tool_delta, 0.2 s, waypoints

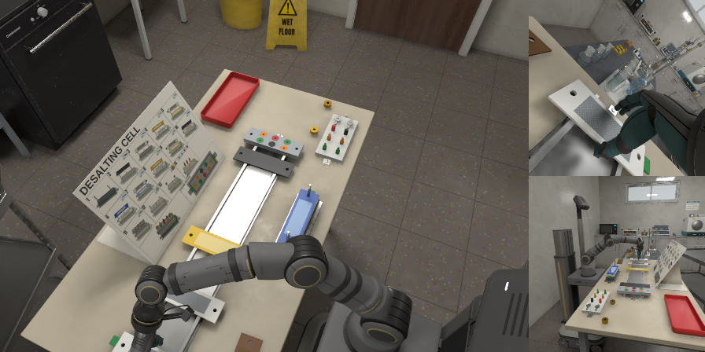R -263 998 220, 0 100 0, -41 0 -91, 66, tips 12 0 104, 17 78 106, 4 78 105. Base. Camera 1033, 0 80 60, 100 0 0

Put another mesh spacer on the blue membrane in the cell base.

R499500511500500500501i500501499m500500500
